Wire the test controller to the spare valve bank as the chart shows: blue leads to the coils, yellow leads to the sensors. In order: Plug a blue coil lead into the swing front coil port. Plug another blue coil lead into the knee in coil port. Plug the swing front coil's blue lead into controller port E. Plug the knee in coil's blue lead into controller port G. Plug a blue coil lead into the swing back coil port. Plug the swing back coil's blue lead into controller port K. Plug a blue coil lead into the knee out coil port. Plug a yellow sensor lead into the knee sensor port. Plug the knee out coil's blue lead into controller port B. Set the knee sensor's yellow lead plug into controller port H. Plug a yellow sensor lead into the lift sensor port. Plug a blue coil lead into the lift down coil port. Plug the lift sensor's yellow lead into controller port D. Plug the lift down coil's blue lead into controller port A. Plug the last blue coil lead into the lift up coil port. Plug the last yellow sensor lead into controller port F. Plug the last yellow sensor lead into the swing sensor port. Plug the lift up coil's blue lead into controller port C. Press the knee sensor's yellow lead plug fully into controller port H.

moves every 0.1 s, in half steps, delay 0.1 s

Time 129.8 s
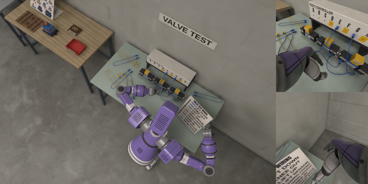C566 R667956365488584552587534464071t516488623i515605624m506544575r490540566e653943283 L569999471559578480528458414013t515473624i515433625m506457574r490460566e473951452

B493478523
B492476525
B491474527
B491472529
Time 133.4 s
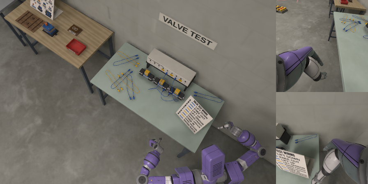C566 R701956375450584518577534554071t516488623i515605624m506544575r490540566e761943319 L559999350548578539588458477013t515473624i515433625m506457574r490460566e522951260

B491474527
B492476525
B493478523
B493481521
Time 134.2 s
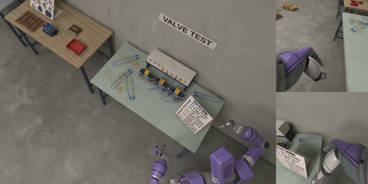C566 R704956379448584511569534564071t516488623i515605624m506544575r490540566e772943332 L566999336543578545590458489013t515473624i515433625m507457574r490460566e543951241

B497491509
B498493507
B498495505
B499498503
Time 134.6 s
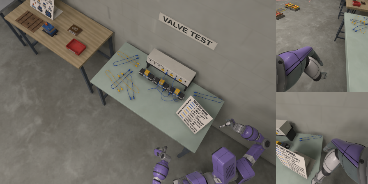C566 R704956380447584510567534565071t516488623i515605624m506544575r490540566e774943335 L568999333542578546590458491013t515473624i515433625m507457574r490460566e548951237

B500498502
B500496505
B500492509
B501487514
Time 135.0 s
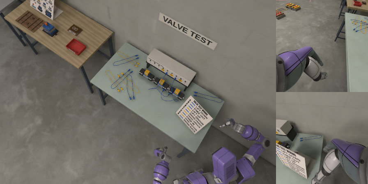C566 R704956381447585509567534566071t516488623i515605624m506544575r490540566e774943336 L568999332541578547590457492013t515473624i515433625m507457574r490460566e550951236

B502483518
B502479523
B502475527
B502472531
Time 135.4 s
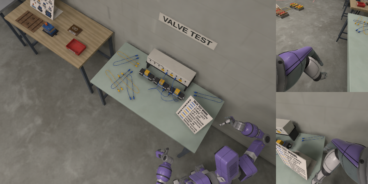C566 R704956386447585506563534570071t516488623i515605624m506544575r490540566e776943344 L571999329538578549590457497013t515473624i515433625m506457574r490460566e557951232

B502469534
B503467537
B503466538
B504464540
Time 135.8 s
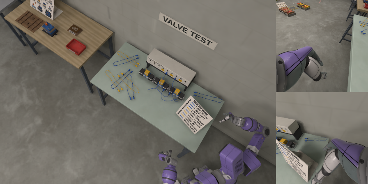C566 R703956394446584501555534576071t516488623i515605624m506544575r490540566e779943359 L577999324533578553590458506013t515473624i515433625m506457574r490460566e572951226

B504461542
B504460544
B503461544
B504461543
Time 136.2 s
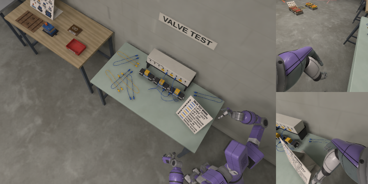C566 R701956404447584494546534582071t516488623i515605624m506544575r490540566e780943379 L584999319526578556589458518013t515473624i515433625m507457574r490460566e590951221

B504462542
B504462542
B503463541
B503466537
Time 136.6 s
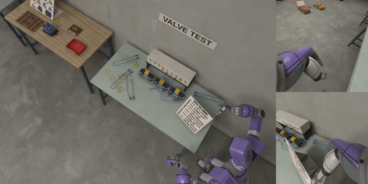C566 R697956413448585488535534587071t516488623i515605624m506544575r490540566e779943398 L591999314519578559586457528013t515473624i515433625m506457574r490460566e610951219

B503469534
B503471532
B502474529
B501478525
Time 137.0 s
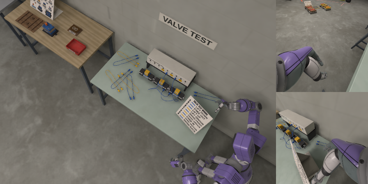C566 R693956421449584483526534590071t516488623i515605624m506544575r490540566e776943414 L598999312513578561583458537013t515473624i515433625m506457574r490460566e627951218

B501481521
B501486516
B501490511
B501494507
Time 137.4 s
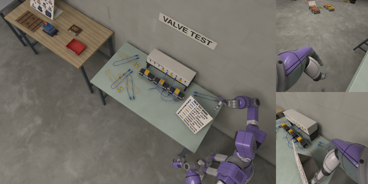C566 R691956424450584480521534592071t516488623i515605624m506544575r490540566e774943424 L602999310510578561580458542013t515473624i515433625m507457574r490460566e637951219

hold
hold
hold
hold
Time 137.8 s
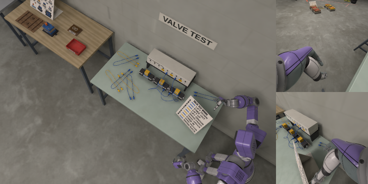C566 R690956425451584479520534592071t516488623i515605624m506544575r490540566e773943426 L602999310509578561580458542013t515473624i515433625m506457574r490460566e639951219

hold
hold
hold
hold
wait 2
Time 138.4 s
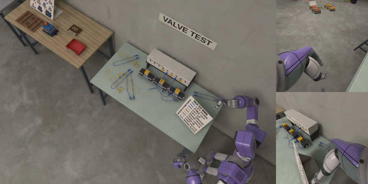C566 R690956425451584479520534592071t516488623i515605624m506544575r490540566e773943426 L602999310509578561580458542013t515473624i515433625m506457574r490460566e639951219

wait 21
R501512510502500500500t499506501i500498500
R502526522504502500500t499512501i500493501
R506552542508502497500t500516501i500488501
R512578559510504497500t500513501i500491500
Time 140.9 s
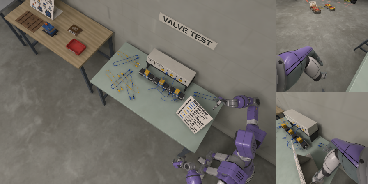C566 R690959428451585481521532592059t515497624i515597626m506544574r490540566e775943425 L602999310509578561580458542013t515473624i515433625m506457574r490460566e639951219

R516594571512504497500t500513500i500494499
R516598579514504499500t500513500i500493499
R513598585516504496500t500512500i500490500
R511598587516504496500t500511500i500489500
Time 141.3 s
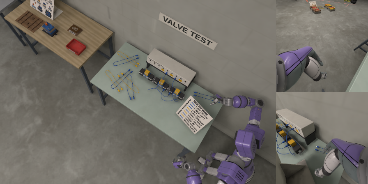C566 R693979444453587490524524594037t515513625i515587625m506544574r490540566e783945422 L602999310509578561580458542013t515473624i515433625m506457574r490460566e639951219

R511596581516506496500t500509500i500488500
R512598579516506496500t500508500i500488500
R513602581516504496500t500498500i500497500
R511608585516504496500t501508498i501490498m500500499r500500499
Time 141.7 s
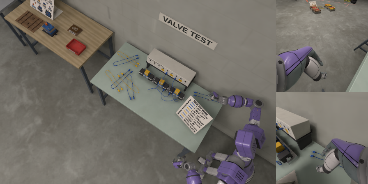C566 R695999461455589500527513595019t515524625i515573626m506544574r490540566e784949421 L602999310509578561580458542013t515473624i515433625m506457574r490460566e639951219

R508608580514504499500t500501500i500497500m501500500r500499500
R504604572514506499500t500507499i500492499r500500499
R500588560512504497500t501517495i502482495m500500497r500500498
R499570546510504497500t500501500i500499500m499500500r500500501e466536502
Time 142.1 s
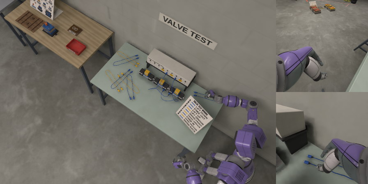C566 R697999478457590510530504595012t515528624i516566625m507544574r490540565e779958422 L602999310509578561580458542013t515473624i515433625m506457574r490460566e639951219

R497550528t501509498i501492498m500500499r500500499e474522503
R495528513t499490503i498510503m500500502r500500501
R496512504
Rr500500501
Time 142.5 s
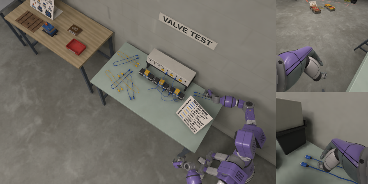C566 R696999483458590513531501595005t516532623i516562624m506544574r490540565e774963422 L602999310509578561580458542013t515473624i515433625m506457574r490460566e639951219

hold
hold
R492504503
R482510504500498500500
R469518507
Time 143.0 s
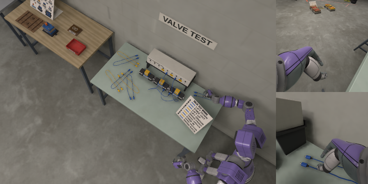C566 R696999483458590513531500595014t515526625i515567625m506544574r490540566e773964422 L602999310509578561580458542013t515473624i515433625m507457574r490460566e639951219

R459526510502496500500
R455532511502496500500
R455534511500496500500
R455534511
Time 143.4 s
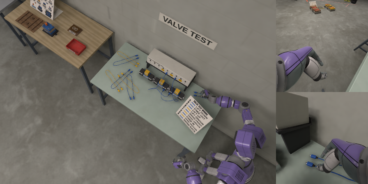C566 R688999485458590513529500596014t515526625i515567625m506544574r490540566e765969422 L602999310509578561580458542013t515473624i515433625m506457574r490460566e639951219

R459536508500498500500
R469536507502498500500
R481532506
R490524503
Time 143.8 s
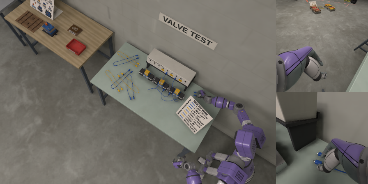C566 R680999487458590512527500596014t515526625i515567625m506544574r490540566e754974421 L602999310509578561580458542013t515473624i515433625m506457574r490460566e639951219

R496516500
R500508500
hold
R500500500
